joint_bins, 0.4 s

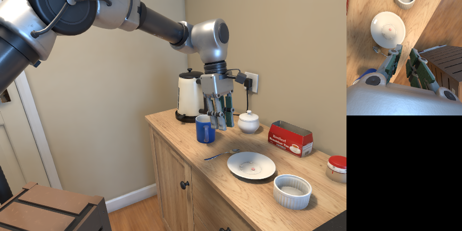R joints -66 46 66 -11 71 102, 647 504 179, 15 -12 -98, -54 -84 3, 22. Camera 737 -135 479, -33 86 -39, 94 33 -7

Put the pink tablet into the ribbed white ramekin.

144 168 79 121 138 135 50
